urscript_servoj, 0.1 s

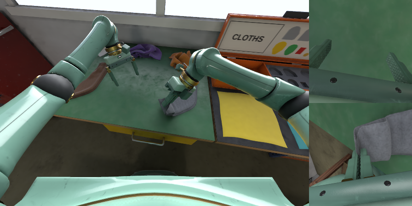R joints 71 37 -68 109 121 -91 68, 421 -48 882, -23 53 -82, 32 -75 -58, 3. L joints 76 13 -45 53 129 -146 -50, 578 138 876, -33 -26 -91, -64 77 1, 109. Torso joints 259. Base. Head 0 57. Camera 169 0 1280, 54 0 -84, 0 -100 0
servoj([1.2423, 0.6401, -1.1907, 1.8960, 2.1174, -1.5823, 1.1926]) # right
rq_move(247) # right
servoj([1.3266, 0.2301, -0.7830, 0.9196, 2.2480, -2.5475, -0.8687]) # left
rq_move(3) # left
set_torso([0.259])
set_base([0.000, 0.000, 0.0000])
set_head([0.0009, 0.9990])

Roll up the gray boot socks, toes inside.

servoj([1.1374, 0.6555, -1.1228, 1.8495, 2.1668, -1.5068, 1.0324]) # right
rq_move(255) # right
set_head([0.0037, 0.9974])
